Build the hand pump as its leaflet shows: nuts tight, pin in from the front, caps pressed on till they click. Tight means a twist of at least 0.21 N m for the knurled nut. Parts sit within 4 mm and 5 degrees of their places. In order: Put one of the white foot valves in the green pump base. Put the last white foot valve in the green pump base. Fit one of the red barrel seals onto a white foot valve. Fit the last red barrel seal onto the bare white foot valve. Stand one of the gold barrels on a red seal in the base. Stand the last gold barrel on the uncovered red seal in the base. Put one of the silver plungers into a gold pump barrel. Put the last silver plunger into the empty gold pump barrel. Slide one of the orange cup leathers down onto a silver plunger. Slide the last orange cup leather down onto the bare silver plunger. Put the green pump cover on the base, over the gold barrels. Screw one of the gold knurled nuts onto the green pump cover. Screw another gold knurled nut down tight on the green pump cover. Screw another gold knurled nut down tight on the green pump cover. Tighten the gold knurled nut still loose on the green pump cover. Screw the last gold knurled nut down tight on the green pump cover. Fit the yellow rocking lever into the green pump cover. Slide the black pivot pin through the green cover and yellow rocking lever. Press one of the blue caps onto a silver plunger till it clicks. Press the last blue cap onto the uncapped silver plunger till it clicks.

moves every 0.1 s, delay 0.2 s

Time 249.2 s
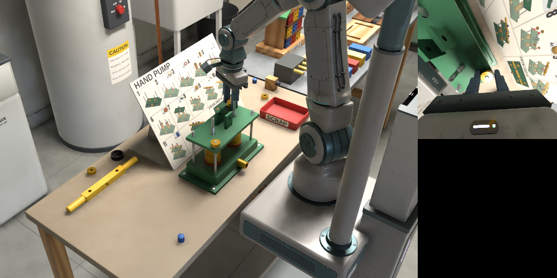C538 R513704556500600500433500574032e559590506

R500500500500447500500
R500500500500458500500
R500500500500478500500
R500500500
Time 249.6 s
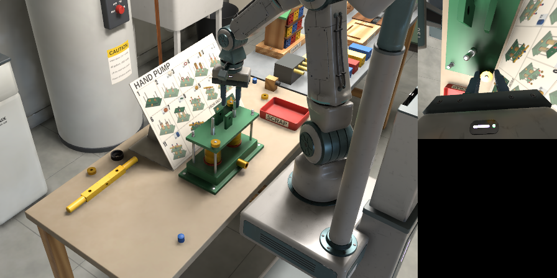C538 R513705557500600499400500508032e559591507

hold
R500500500500501500494
R500500500
R499500501500500500494
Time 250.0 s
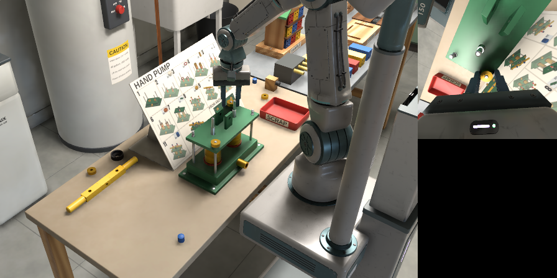C538 R513705557500600499400500497031e559591507

R498500500
R498500500500500501494
hold
hold
hold
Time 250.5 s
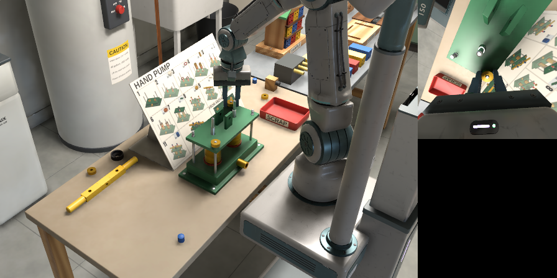C538 R513705556500600499400500497025e559591507

R498500500501521500500
R498500500501543500500
R498500500500554500500
R498500500500554500500
R498500500500554500500
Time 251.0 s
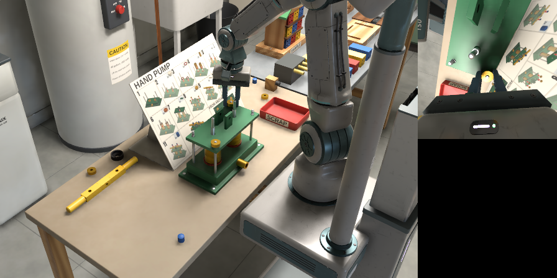C538 R513705556500600499410501543025e559591506

R498500500501555500500
R498500500501555500500
R498500500500555500500
R497500500500555500500
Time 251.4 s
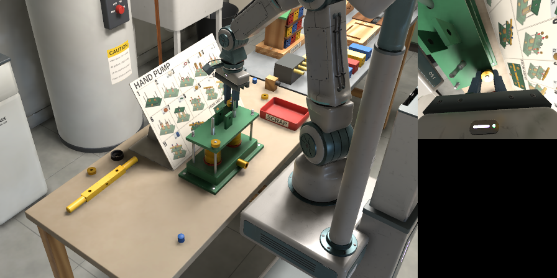C538 R513705557500600500457500590025e558590505

R497500500500555500500
R497500500501554500500
R497500500501554500500
R497500501501555500500
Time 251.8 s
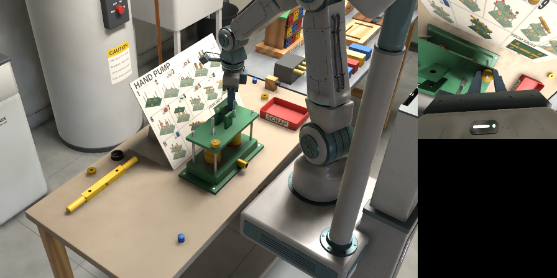C538 R513705557500600500532500595025e557590504

R498500501501555501500
R498500501501554500500
R498500501500554500500
R498500501500555500500
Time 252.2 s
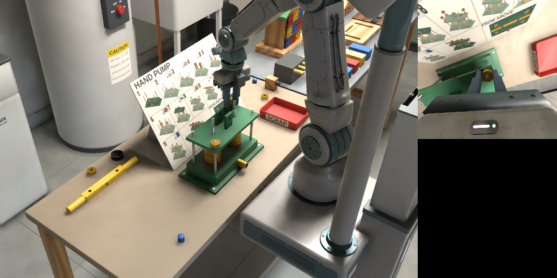C538 R513705557500600500589500546025e556590503

R499499501501555500500
R499500501501555500500
R499500501500555500500
R499500501500555500500
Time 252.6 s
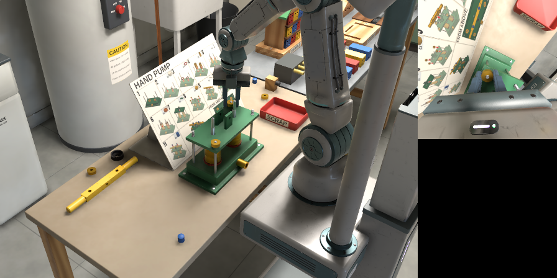C538 R513705557500600500596500471025e555590503

R499500501501555500500
R499500501501555500500
R499500501500554500500
R499500501500554500500
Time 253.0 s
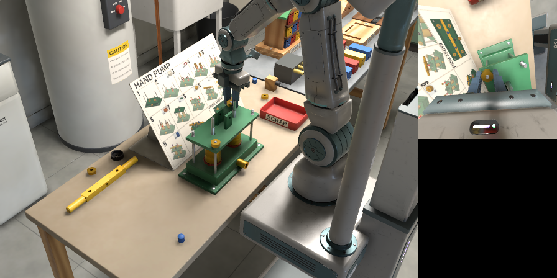C538 R513705557500600500548500412025e554590502

R499500501500555500500
R499500501500555500500
R499500501500551500500
R499500501500533500500
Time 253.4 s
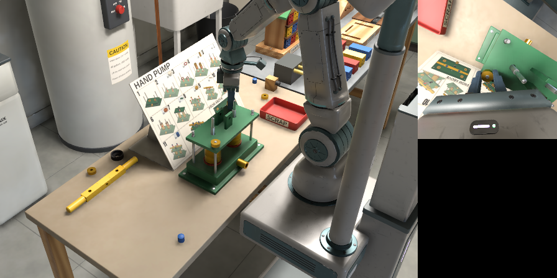C538 R513705556500600500473500404025e553591501

R499500501500514500500
hold
hold
hold
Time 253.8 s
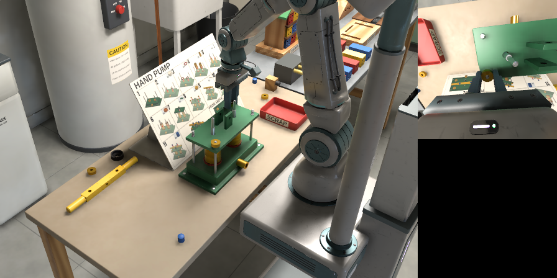C538 R513705556500600499438500421025e552591501

R499500501500500500514
R499500500500500500507
hold
hold
R500500500500489500500
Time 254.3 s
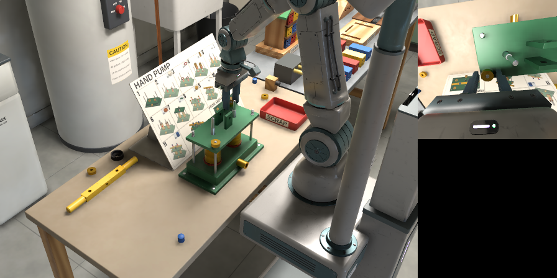C538 R513705557500600500438500421032e552591501

R500500500500468500500
R500500500500452500500
R500500500500446500500
R500500500500445500500
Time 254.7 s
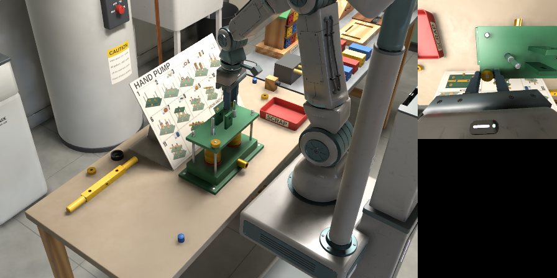C538 R513705557500600500473500404032e553591501

R500500500500445500500
R500500500500445500500
R500500500500446500500
R500500500500446500500
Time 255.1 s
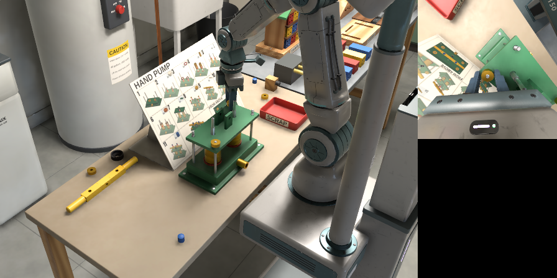C538 R513705557500600500549500413032e554590502

R500500500500445500500
R501500501500445500500
R501500501500445500500
R500500500500446500500
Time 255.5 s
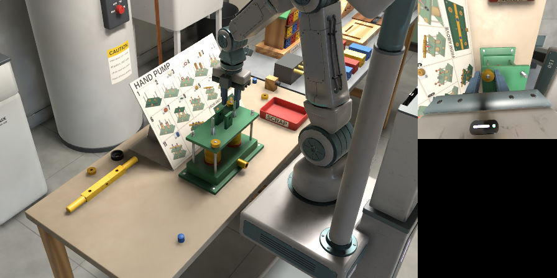C538 R513705557500600500593500464032e555590503

R500500500500446500500
R500500500500445500500
R500500500500445500500e505500505
R500500500500457500500
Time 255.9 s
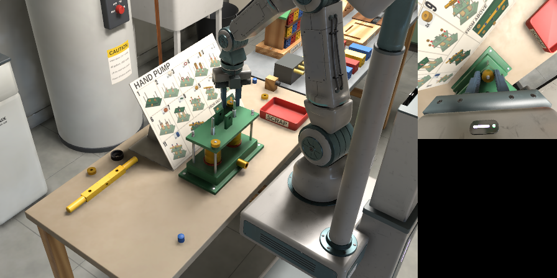C538 R513705557500600501592500540032e556590503

R500500500500478500500
hold
hold
R500500500500501500494
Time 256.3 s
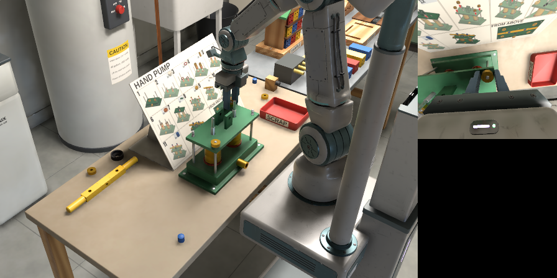C538 R513705557500600500562500579032e557590504

hold
R500500500500500500500
R499500500500500500494
hold
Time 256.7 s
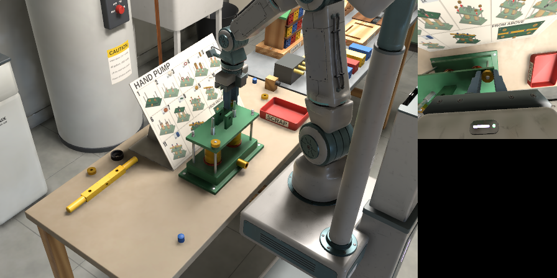C538 R513705557500600500562500578026e557590504

R499500499
hold
R499500499500500500494
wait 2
R499500499500521500500
R499500500500543500500
R499500499500554500500
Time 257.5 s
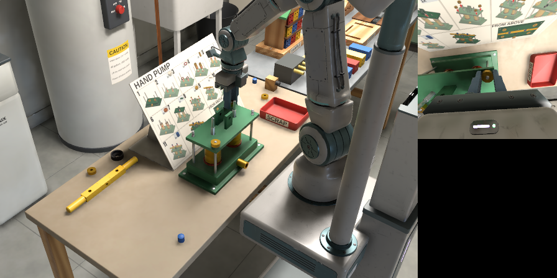C538 R513705557500600500564500577025e557590504

R499500499500555500500
R499500499500556500500
R499500499500556500500
R499500499500555500500
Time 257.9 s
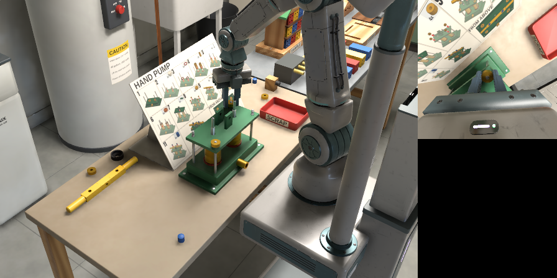C538 R513705557500600501599500513025e556590504

R498500499500555500500
R498500499500556501500
R498500499500556501500
R498500499500556501500
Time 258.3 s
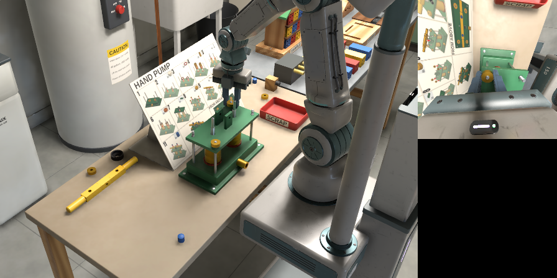C538 R514705557501600500573500431025e555590503

R497500499500556501500
R497500500501555500500
R497500500501555500500
R497500500501556500500
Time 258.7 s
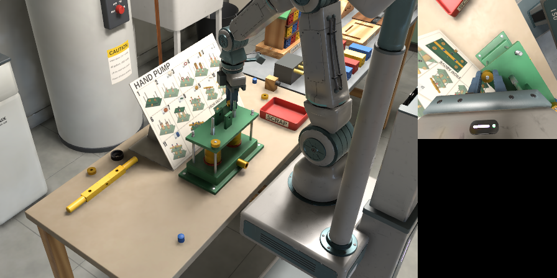C538 R514705557501600500512500401025e553590502

R497500501501552501500
R497500501501534501500
hold
hold
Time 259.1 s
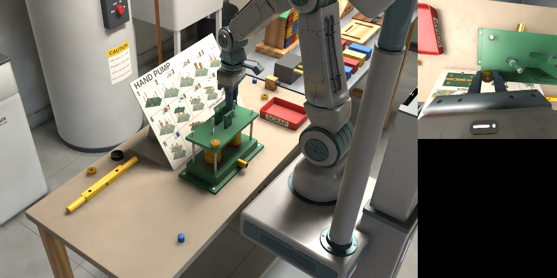C538 R514705556501600499443500418025e553590501

hold
hold
R498500501500504500500
R499500501500506500500
R499500501501507501500
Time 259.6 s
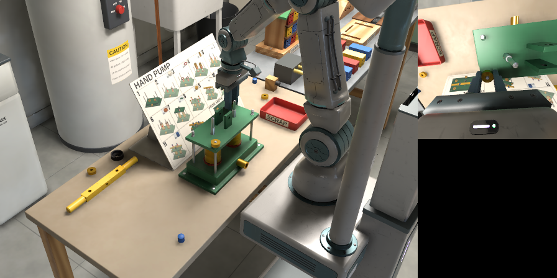C538 R513705556501600499439500421025e552590501

R500500501501508501500
R500500500500508500500
R500500500500507500500
hold
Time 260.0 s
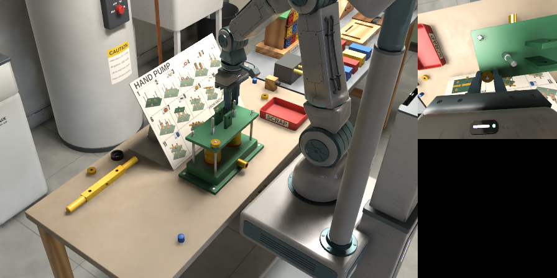C538 R513705556500600500433500426025e553590501

hold
hold
hold
hold
R500500501500502500515
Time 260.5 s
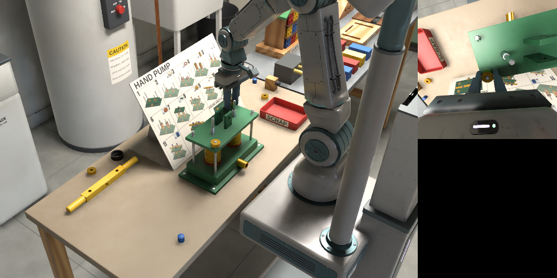C538 R513705556500600499430500428025e553590501

R500500501500502500511
R500500500
hold
hold
hold
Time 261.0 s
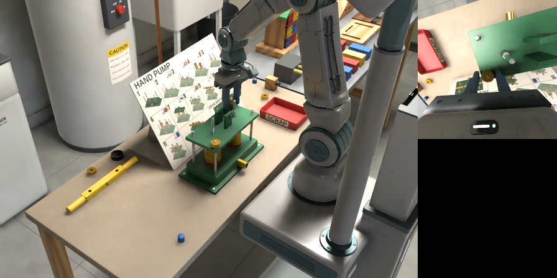C538 R513705556500600499429500430036e552590501

hold
hold
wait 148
R501493501500496500500
R501487502500491500500
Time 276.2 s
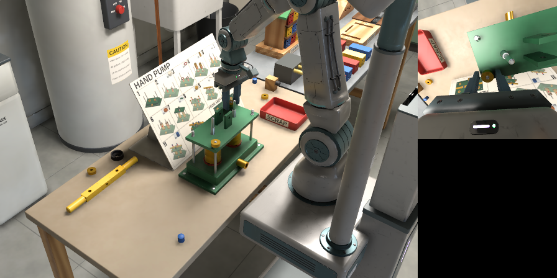C538 R513705556501600499429500429036e552590501

R503482505501486500500
R505483508500482500500
R508486513500481500500
R509490516500481500500
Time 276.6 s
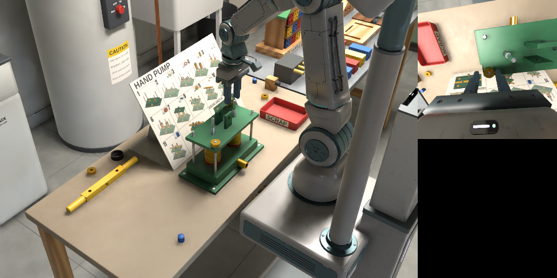C538 R515698559501600500446500416036e556590499

R510495519500481500500
R510499521500480500500
R512502525500480500500
R513504526500481500505
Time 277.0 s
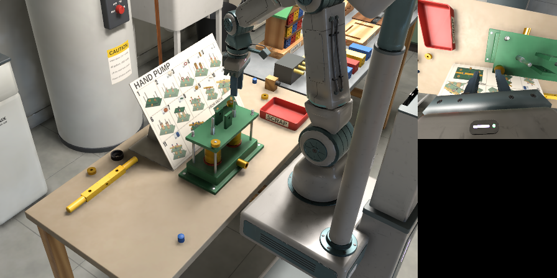C538 R519696566500600500468500405036e556590502

R514505526500481500500
R514506525500481500497
R514505526500481500500
R515505527500481500500
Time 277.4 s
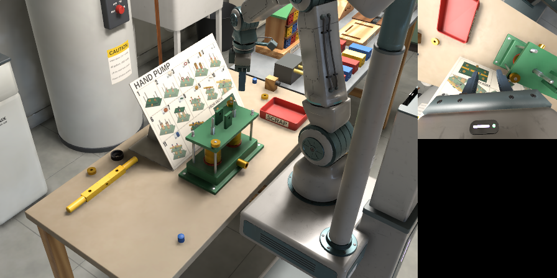C538 R524698576500600500495500400038e553592508

R514506526500481500500
R513507526501481500500
R513508525501480500500
R513508525500480500500
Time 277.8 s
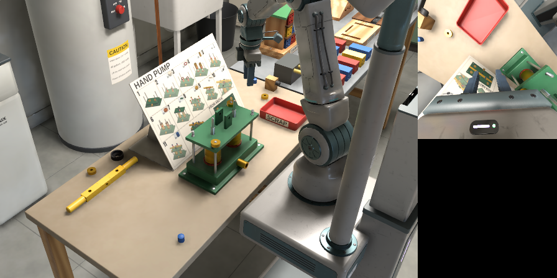C538 R531701589500600500526500404038e552595516

R514509526500481500500
R515510526500481500500e505510523
R515511526500481500500
R514511526500481500500
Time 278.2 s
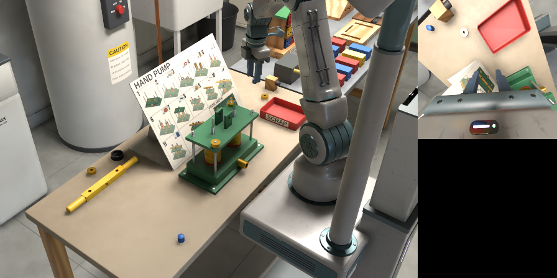C538 R536704598500600500549500413038e552599526

R513512526501481500500
R513512526501481500500
R514513525500481500500
R513514524500480500500
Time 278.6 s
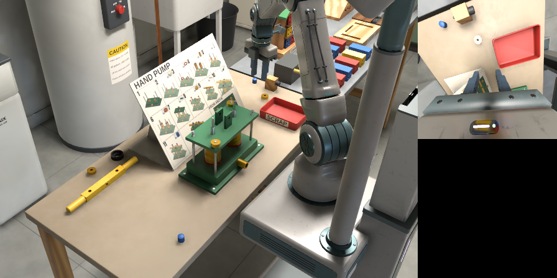C538 R542710610500600500574500432038e554604535

R512516522500480500500
R512517520501481500500
R510520518501481500500
R508521515500481500500
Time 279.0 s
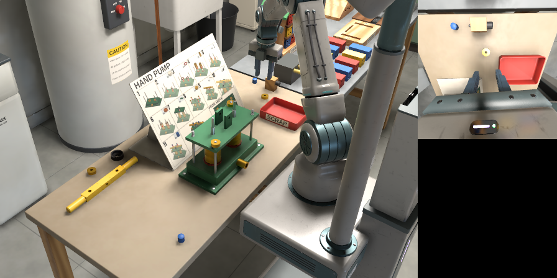C538 R547716618500600500588500453038e557610545

R505523511500483500500
R503523507500485500500
R501519503500489500500
R500514501501492500500
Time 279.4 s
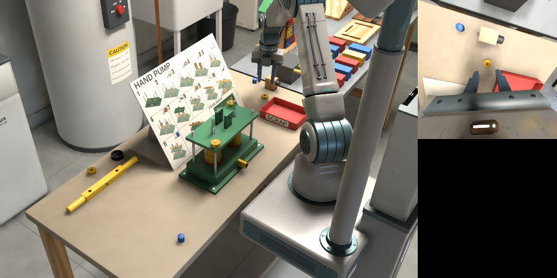C538 R549726624500600500598500478038e559616552

R500508500
R500503500
hold
hold
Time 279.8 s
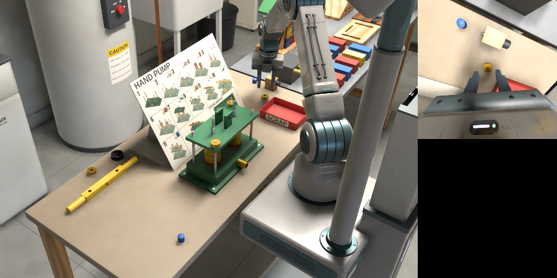C538 R549729624500600501599500483038e560618553

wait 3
R501503500500496500503
R501507500500491500500
R501511499499487500500
R501513499500484500495
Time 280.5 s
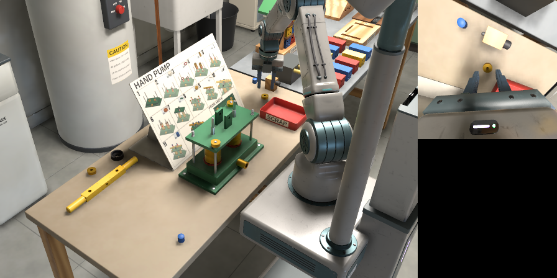C538 R549731624500600501600500491041e560618554

R501515499500483500500
R500515499500483500500
R500514500500484500500
R500512500500486500500
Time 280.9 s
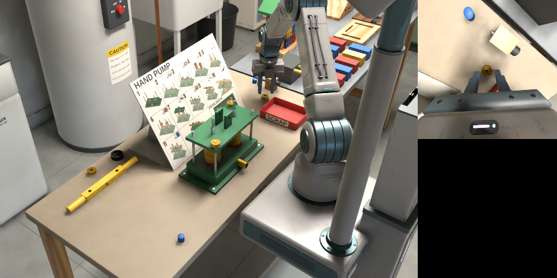C538 R550736623500600500599500512036e562621557

R500509500500489500500
R500506501500493500500
hold
R500501500500499500500
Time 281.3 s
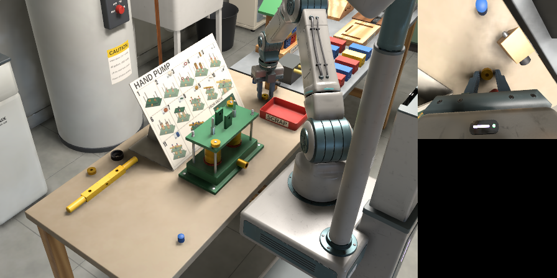C538 R550740624500600500596500528036e564623559

hold
hold
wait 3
R500500500500500500497
R499501501500500500493
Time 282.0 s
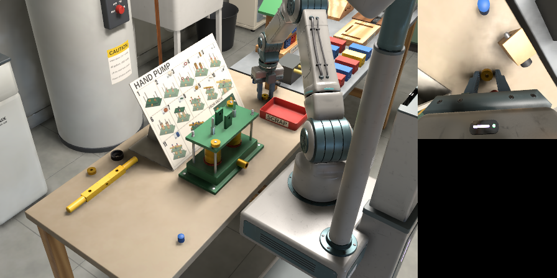C538 R550741624500600500596500529036e564623559

R499501501500500500493
R500500500500500500493
R500500500
R500500500500500500493
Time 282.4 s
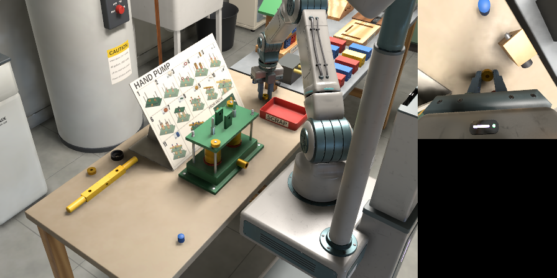C538 R549741624500600500596500529026e564624559

R500500500500500500493
hold
R499500500
hold
R500500500
hold
R500494499500499500500
R500482498500496500500
R500468495500492500500
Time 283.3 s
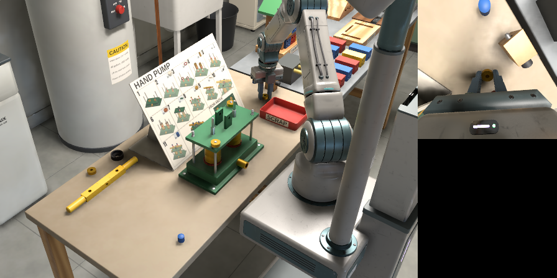C538 R549740624500600500596500530026e564623559

R499455492500489500500
R497451485500486500500
R495453478500483500500e510471470
R494461471499481500500
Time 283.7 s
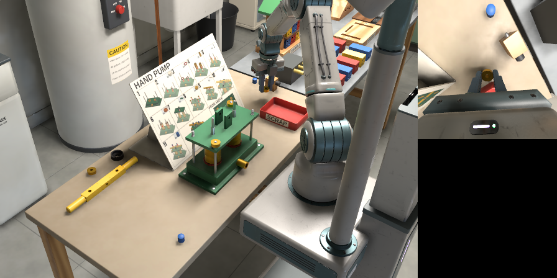C538 R549724620500600501590500544025e566614550

R491467467499480500500
R489473465499481500500
R488476463500481500500
R490477463500481500500
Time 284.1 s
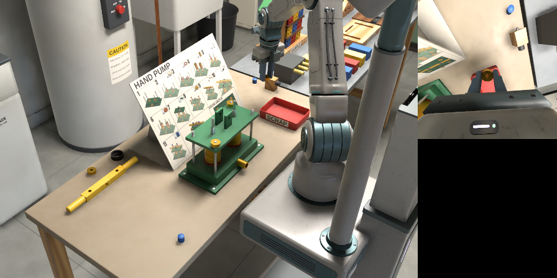C538 R546711609500600500577500564025e569603537

R491476462500480500500
R492476463499481500500
R492477464499481500500
R491479464499481500500
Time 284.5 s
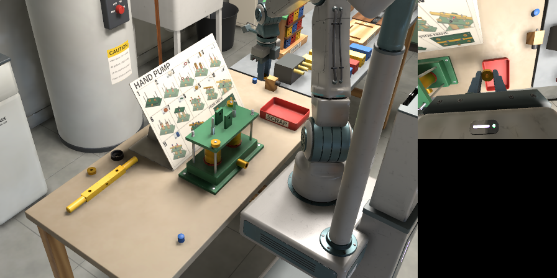C538 R541700592500600501553499585025e569595521

R491481463500480500500
R490484463500480500500
R490487463499481500500
R490491463499481500500
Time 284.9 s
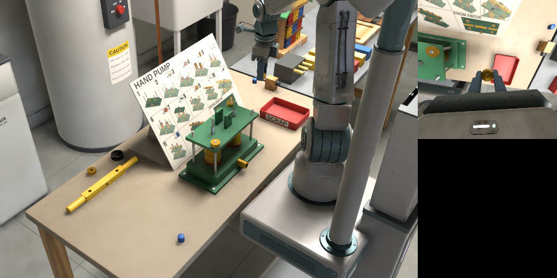C538 R538692576500600501527499596025e568590505

R490494463500481500500
R491497463500481500500
R492498463499481500500
R492501465499481500500
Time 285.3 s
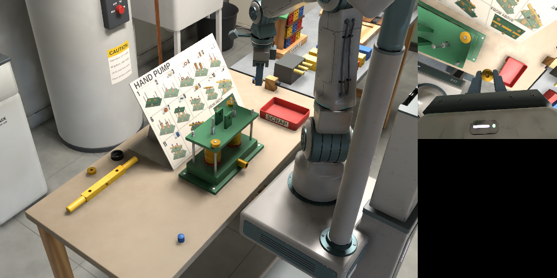C538 R534689563500600501503499600025e567588491

R492503468500483500500
R493506475500487500500
R495507482500491500500
R497506490499494500500
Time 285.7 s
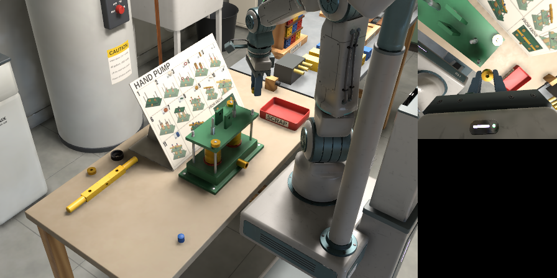C538 R530690547500600500476500597025e567587480

R499503495
hold
hold
hold
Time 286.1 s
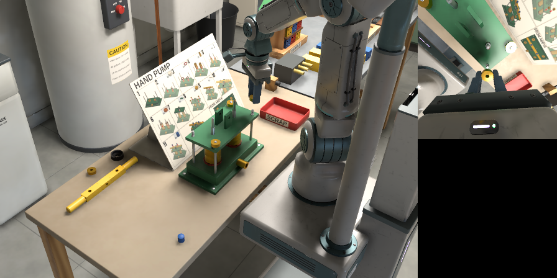C538 R529692545500600499471501596025e567587479

hold
hold
R499499500
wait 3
R499505500
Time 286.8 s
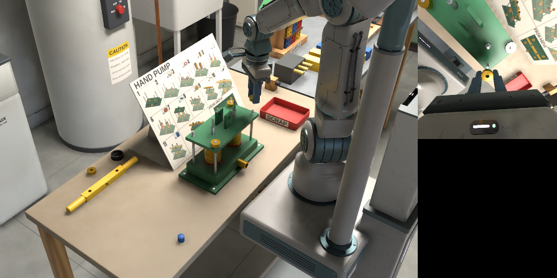C538 R529692545500600499471500596025e567587479

R497510500
R497512500
R499511500
R500510500
R500509500
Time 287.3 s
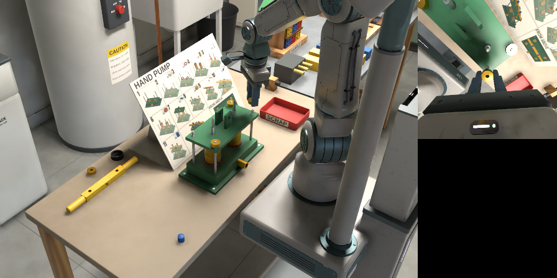C538 R528696545500600499471501596025e566587483

R500506500
R500503500
R500501500
hold
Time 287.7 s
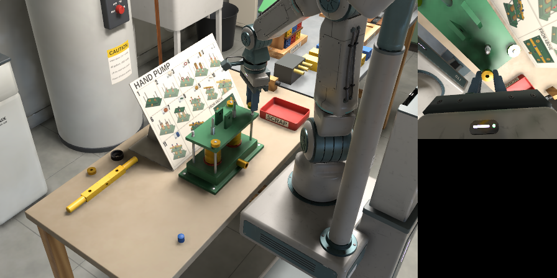C538 R528699545500600499471501596025e566587485

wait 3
R501501500
R502503500
R501503500
R501503500
